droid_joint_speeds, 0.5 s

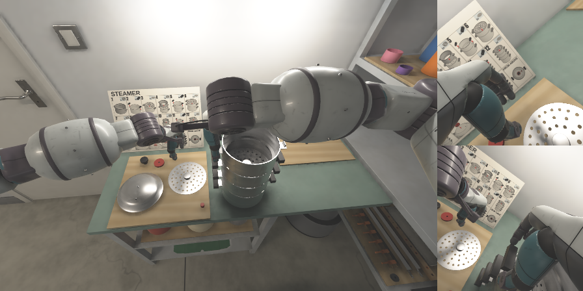R joints 100 42 -82 136 48 -98 90, 555 -48 279, 0 0 -100, 100 -3 0, 41, tips 21 16 153, 21 100 155, 9 54 92. L joints 89 46 -87 110 40 -61 59, 713 99 106, 0 0 -100, -97 26 0, 48, tips 21 -24 154, 33 -92 155, 9 -92 154. Torso joints 496. Base. Head -8 47. Camera 184 -11 683, 68 -9 -73, -14 -99 0

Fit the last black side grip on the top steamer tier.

[0.25, 0.02, 0.22, -0.04, 0.40, -0.13, -0.10, 0.65, 0.000, -0.002, 0.000, 0.000, 0.000, 0.000, 0.000, 0.000, 0.000, -0.01, 0.00, 0.00, -0.01, 0.00, 0.00, 0.00, 0.60, 0.000, 0.000, 0.000, 0.000, 0.000, 0.000, 0.000, 0.000, 0.000, 0.002, 0.000, 0.000, 0.000, 0.00, 0.00]
